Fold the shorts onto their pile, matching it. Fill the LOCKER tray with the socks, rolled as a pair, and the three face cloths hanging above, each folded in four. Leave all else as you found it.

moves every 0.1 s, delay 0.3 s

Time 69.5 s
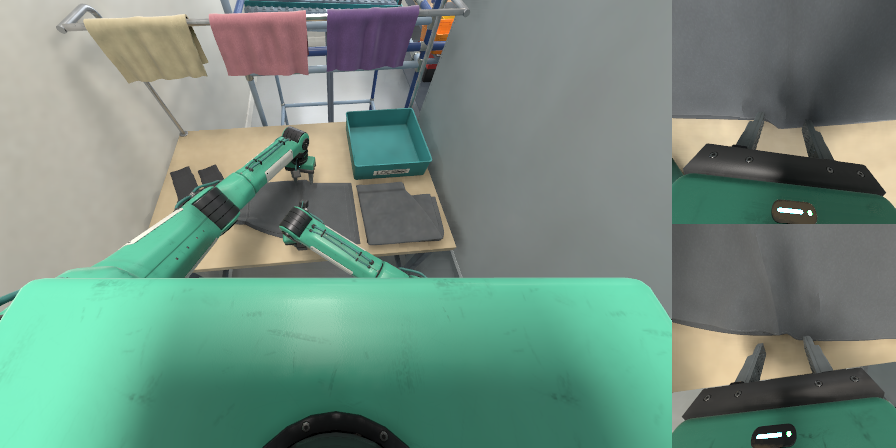C563 R471692328499599514600500508056e549648270 L465690398500600500401500517056e425615315 E500562

hold
hold
hold
R501501500496500498500 L501500499
R501502501492500497500 L501501499
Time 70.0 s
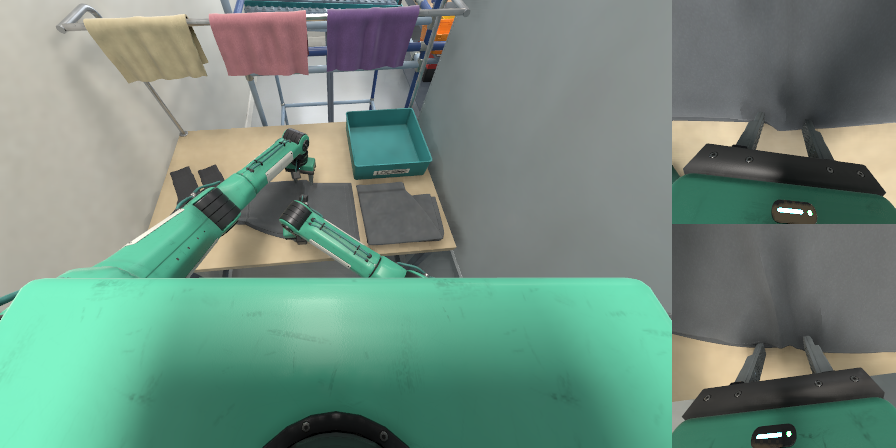C563 R470692333499599514600500508056e548647273 L465691398500600500401500517056e426616315 E500562

R500501502491501497500 L501502500
R500501501492501497500 L500502499
R500501500495500498500
hold
hold
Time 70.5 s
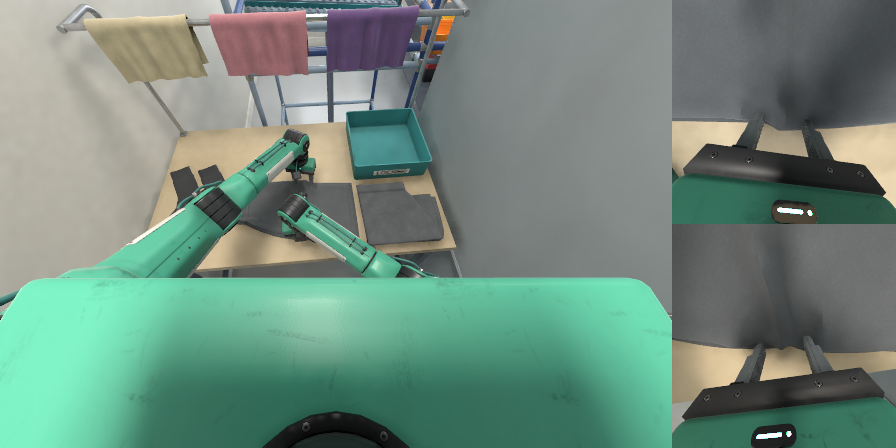C563 R470692334503600503600497507056e544645276 L465692398500600500401500517056e426616316 E500562

R501501499 L501501499
R502501499500500500490 L501501499500500500490
R504501499500500500490 L503501498500500499490
R506501499500500499495 L506501498500500499490
R505501499 L506500498500500500497
hold
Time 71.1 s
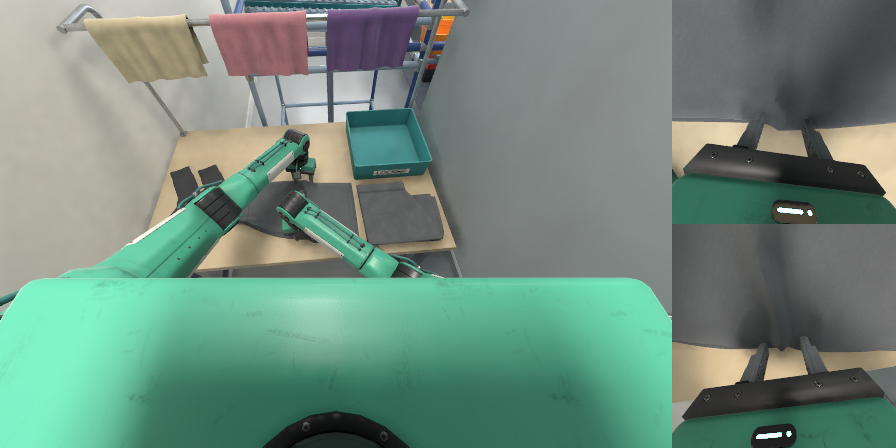C563 R470692334504600500600496508046e542644278 L465692398499600500401499517046e427615316 E500562

hold
R502501499
hold
R502501499500500500505
hold
R502501499500500500495
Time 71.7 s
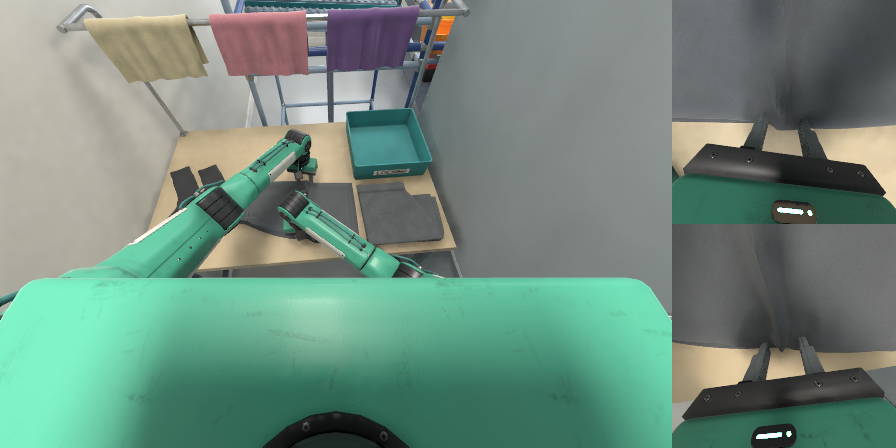C563 R471692334504600500600496508042e543644278 L467692398499600500401499517043e427616316 E500562

R501501499
hold
R502501499500500499490 L502500499500500499490
R504501499 L504500498
R506501499500500499497 L506500498
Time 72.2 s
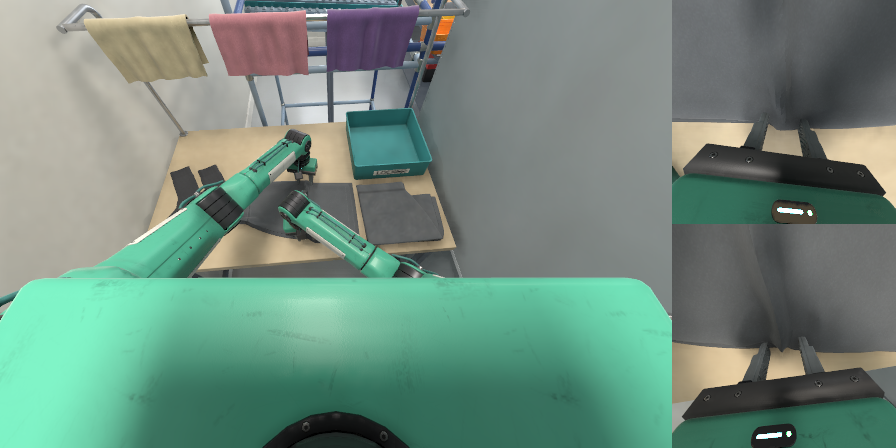C563 R471692334504600500600496508042e543644278 L467692398499600500401499517043e427616316 E500562

R506501499500500499490 L506500498500500500497
hold
R501501499500500500509
hold
hold
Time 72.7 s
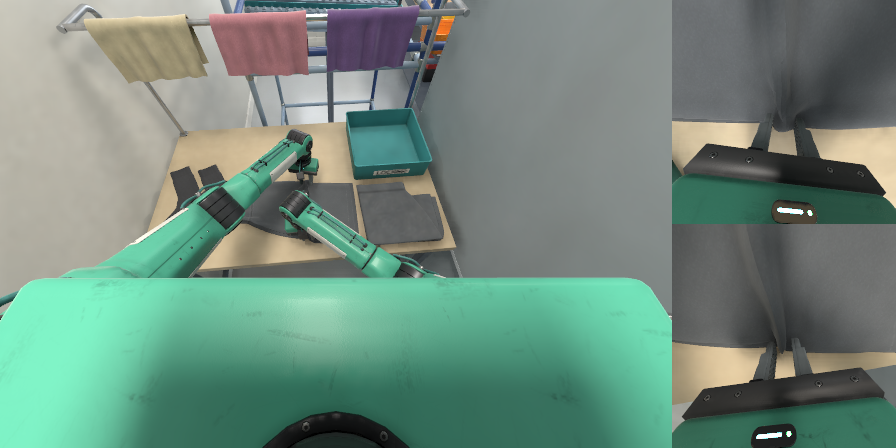C563 R473692334506600500600494508023e544644278 L468692397500600500401500517031e428616316 E500562

hold
L501500498500500500504
hold
L500500499
L500500499500500500495
hold
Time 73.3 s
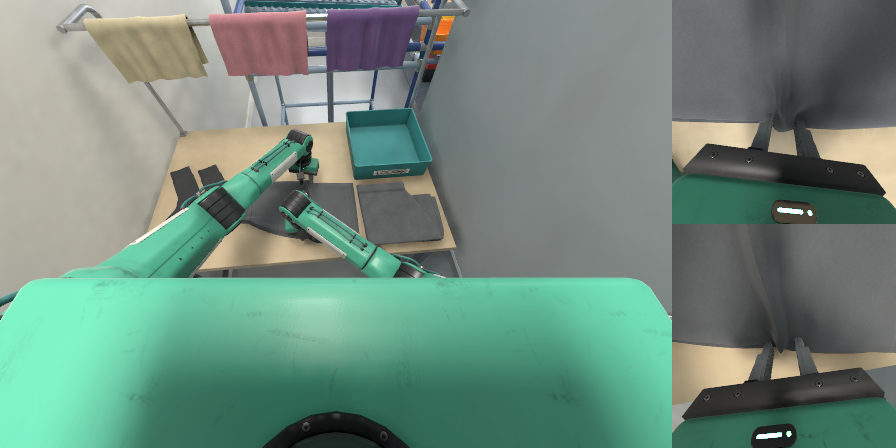C563 R473692334506600500600494508031e544644278 L468692397500600500401500517032e428616316 E500562

hold
hold
R504501499500500498490 L503500498501500500490
R507501499501500497490 L506500498
R505501499501500498496 L505500498500500500497
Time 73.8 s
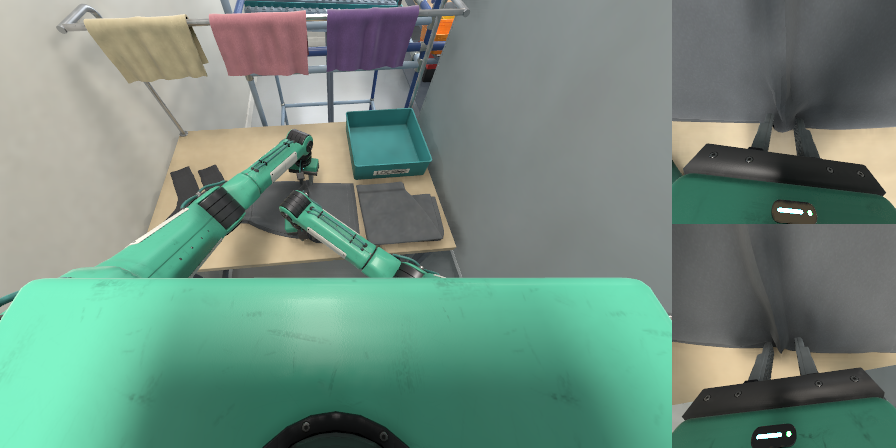C563 R473692334506600500600494508032e544644278 L468692397500600500401500517030e428616316 E500562

R503501498
hold
hold
hold
hold
R504501499500500499491 L503500498500500500491
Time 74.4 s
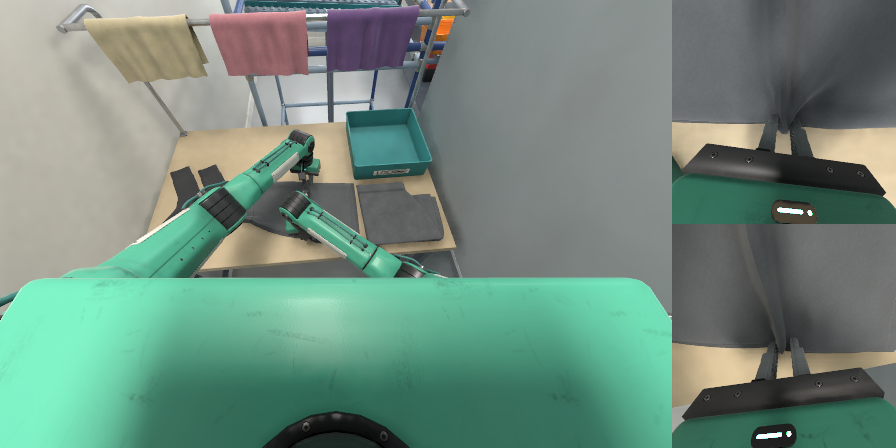C563 R474692334508600501599492508019e545644278 L470692397499600500401499517019e429616316 E500562

R506501499500500498491 L505500498500500500491
R505501499500500498494 L505500498500500500494
R503501499500501499495 L503500499500500499494
R502501499500501500495
R501501499500500500500 L501501499500500500500
hold
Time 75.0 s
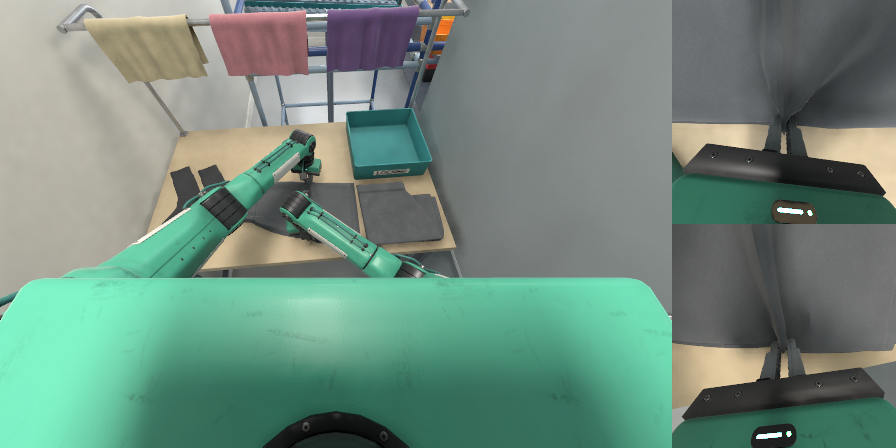C563 R476692334510599501599490508009e545644278 L471692397499600500401499517008e430616316 E500562

hold
R501495499500500503500 L501496498500499500500
R500490499500500506500 L501491498500498500500
R500487499499500507500 L501488498500498500500
R500485499499500506500 L500486499501498500500e494496503
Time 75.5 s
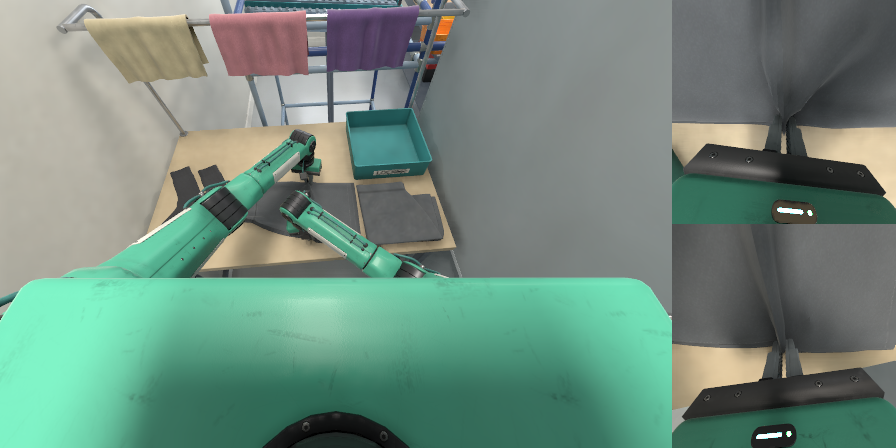C563 R476692334510599501599490507006e545644278 L471692397500600500401500517008e430616316 E500562

R500482499501500504500 L500482499502498500500
R500480499503500502500 L500479499503498500500
R500479499504500500500 L501478499503499500500
R500479499504500500500 L501479499503499500500
R501479500503500500500e502497506 L500479499504499500500
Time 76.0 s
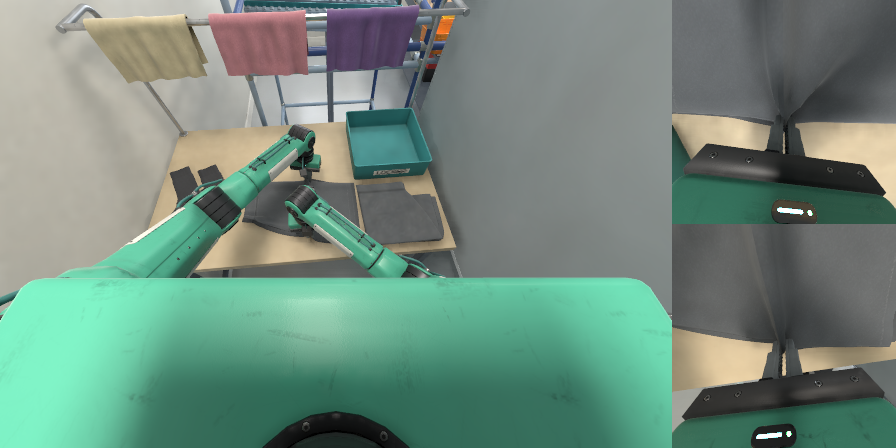C563 R475685334500600500600500508006e548645277 L471685396499600501401499513004e425615315 E500562

R501479500503500501500e502497507 L500479498504499500500
R500479499504500501500 L501479498503499500500
R500481499503500500500 L501480499503499501500
R501488499502500500500 L501486499
R501495499
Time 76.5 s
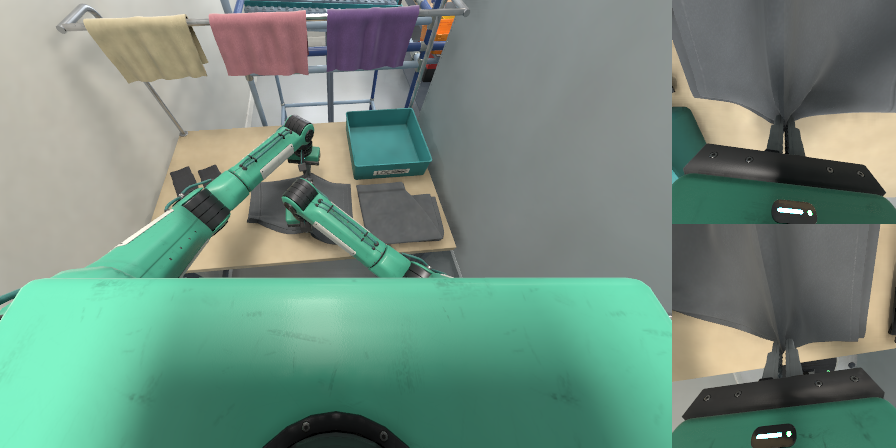C563 R475674334499600507600500508006e549645278 L471674396500600508401499511004e419615314 E500562

hold
hold
hold
hold
L501498499
R500495499e500495502 L501495499e501495502
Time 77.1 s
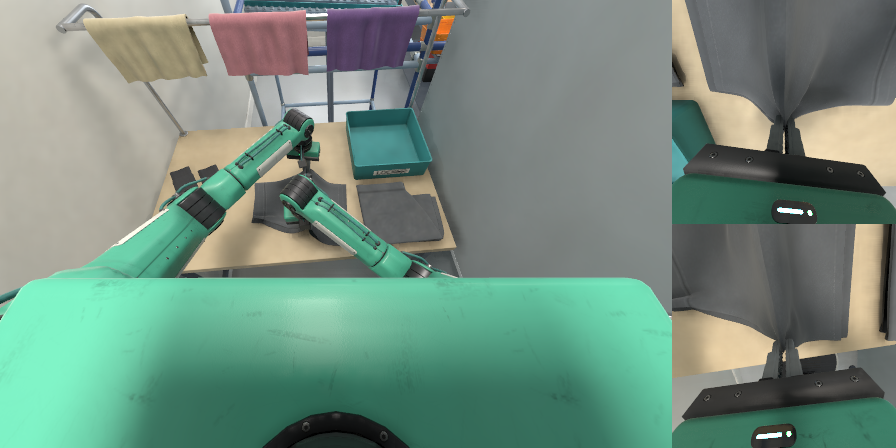C563 R475669334499599510600500508006e549644279 L471669396499599510401498510004e417615315 E500562

R500489499e500489502 L501489499e501488502
R501482499e500482501 L500482499e501482501
R501477499e499479501 L501476498e502478501
R501472499e498477502 L501472498e501477502
R501475498e499478502 L501475499e502478502
R501478499e500479502 L500478500e502479501
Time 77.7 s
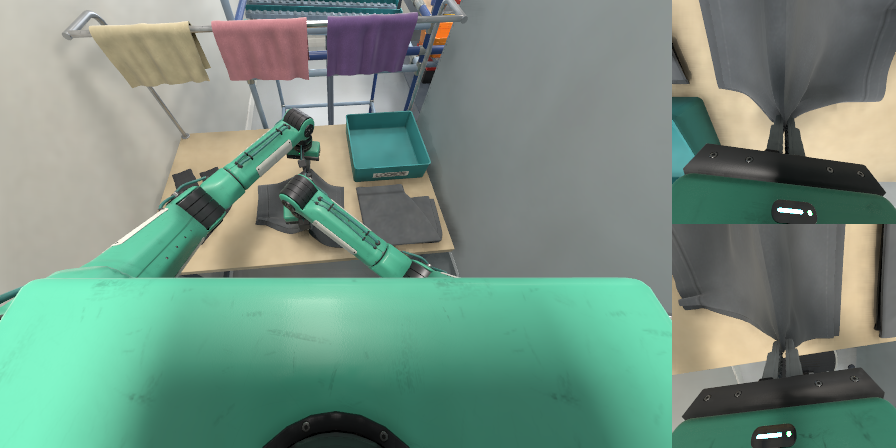C563 R475669334499599510600500508006e549645279 L471669396499599510401498510004e417615315 E500562

R501480499e500479502 L500479499e502479501
R501479499e499479501 L501478499e502479501
R501479499e499479501 L501479499e502479501
R500478498e499479502 L501478499e502479501
R500479499e499479502 L501479498e502479501
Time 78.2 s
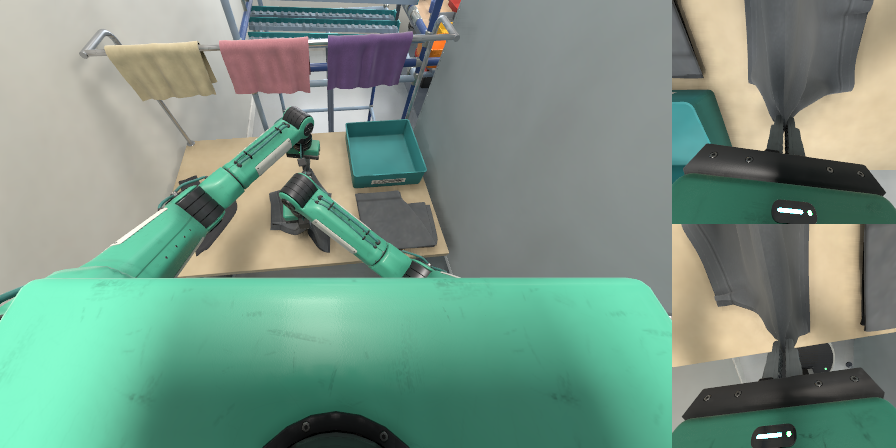C563 R475668334499599510600500508006e549645279 L471667396499599510401498510004e417615315 E500562

R501479499e499479501 L501478499e502479501
R501480499e500479501 L500480499e502479501
R501481499e500479501 L501481499e503479501
R501485499e501480500 L501485498e504481500
R501491498e501487500 L501490498e503488500
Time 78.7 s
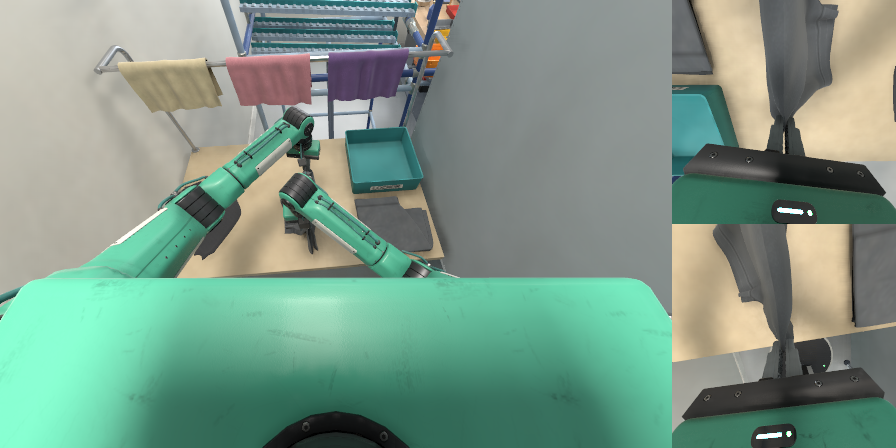C563 R475667334499599510600500508006e549645279 L471667396499599510401498510004e417615315 E500562

hold
R501499499
hold
hold
L501498499
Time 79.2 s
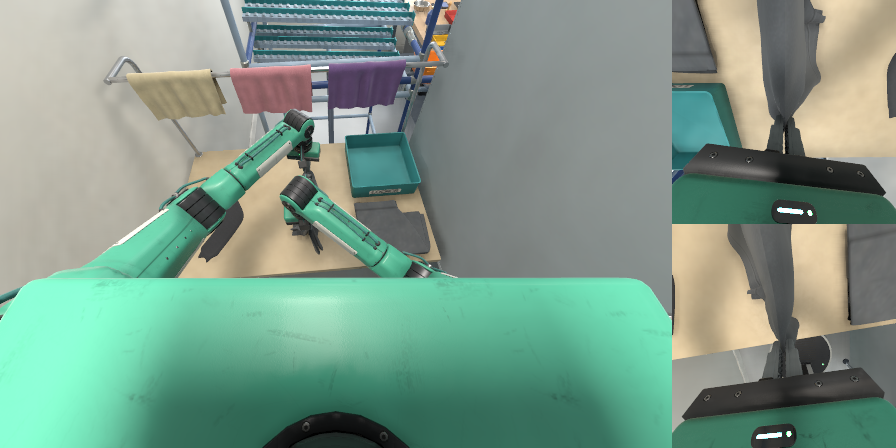C563 R475670334499599510600500508006e549644279 L471669396499599510401498510004e417614315 E500562

hold
hold
hold
R503486499505498501500 L498485499505498500500
R505472500510496501500 L495472499510495500500
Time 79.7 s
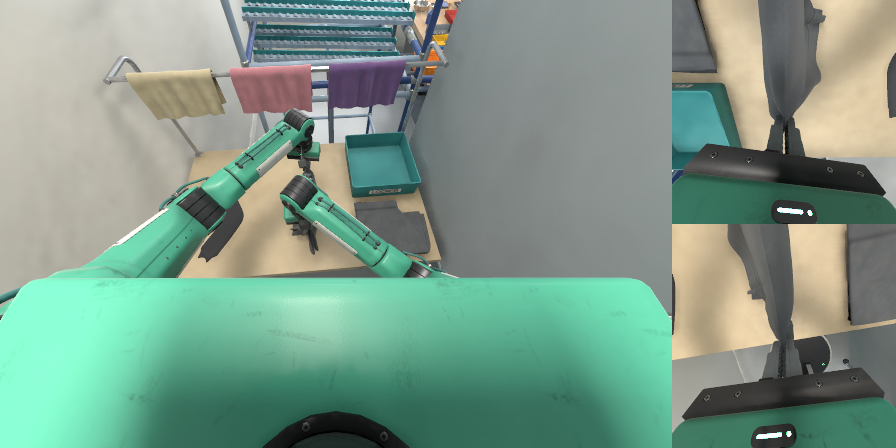C563 R475669334499599510600500508006e549644279 L471669396499599510401498510004e417614315 E500562

R506466500512496501500 L494466499512495501500
R507469500511495501500 L495468498511495501500
R509480503507492499500 L493478498508492499500
R511490506504490497500 L490491498504489497500
R512495507503489496500 L489497498502488496500
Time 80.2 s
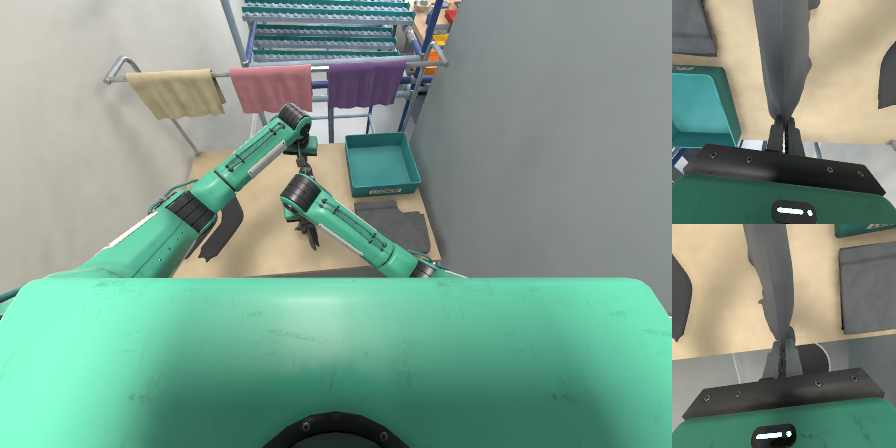C563 R477659334497597524599500513006e552644280 L469658396497597524400496504004e411615313 E500562

R512496507502488496500 L489496496502488496500
R512495506502488496500 L489495495503488496500
R512494506503488496500 L489494495503488496500
R512495505502488496500 L488495495502488496500
R512495506502488496500 L488495496502488496500
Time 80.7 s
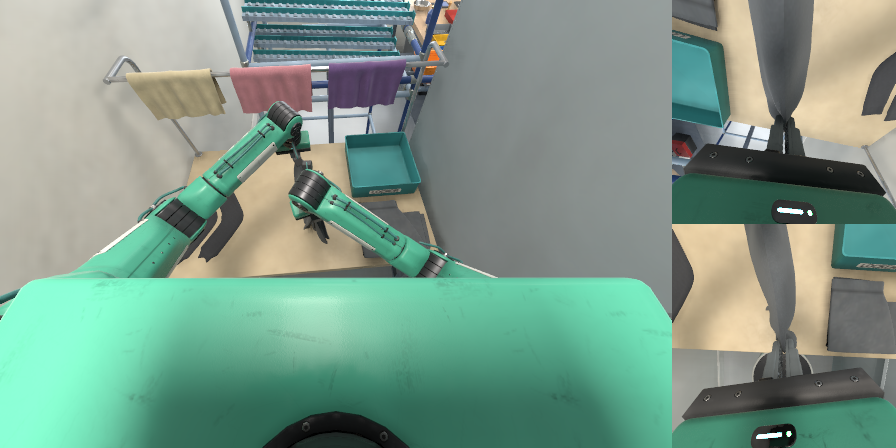C563 R483654338497595530594493532006e560641285 L463654395497595530401503483004e406617309 E500562

R512496507502488496500 L489496496502488497500e493502494
R511496507503488496500 L489495496502488497500
R512495506503488496500 L488495496502489496500
R512495506502488496500 L488496495503489496500
R511496510503488495500 L491497494503488495500
